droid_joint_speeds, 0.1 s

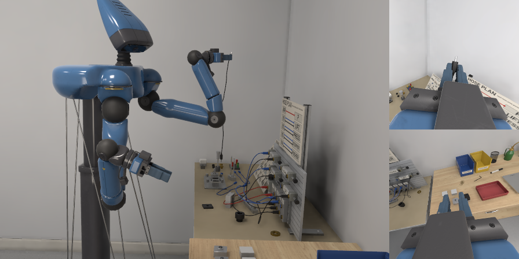R joints 72 9 138 70 -104 -33, 376 -469 397, 92 13 -38, 14 -99 0, 24. L joints -1 73 136 -53 -106 -23, 464 378 816, 65 75 4, 76 -66 0, 14. Torso joints 720. Base. Camera 725 -1716 785, -20 97 -17, 98 21 3

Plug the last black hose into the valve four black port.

[0.00, 0.00, -0.01, 0.00, 0.00, 0.00, 0.75, -0.01, 0.00, 0.00, -0.01, 0.00, 0.00, 1.00, 0.000, 0.000, 0.000, 0.00]
